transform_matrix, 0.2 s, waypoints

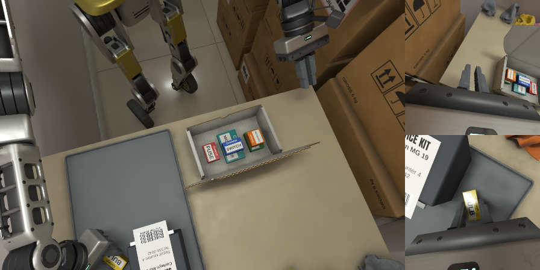R 565 -496 31, 33 8 -94, 25 -97 0, 27. L 576 135 133, 75 -18 -64, -24 -97 0, 11. Base. Camera 607 -250 642, -20 19 -96, 67 74 1
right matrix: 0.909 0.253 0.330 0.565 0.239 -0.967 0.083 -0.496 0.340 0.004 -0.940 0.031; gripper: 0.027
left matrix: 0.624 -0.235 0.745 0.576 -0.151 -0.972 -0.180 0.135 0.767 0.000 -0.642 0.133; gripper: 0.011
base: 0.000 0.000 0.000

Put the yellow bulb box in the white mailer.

right matrix: 0.909 0.253 0.330 0.565 0.239 -0.967 0.084 -0.497 0.341 0.003 -0.940 0.053; gripper: 0.020
left matrix: 0.623 -0.237 0.745 0.576 -0.152 -0.972 -0.181 0.135 0.767 0.000 -0.642 0.133
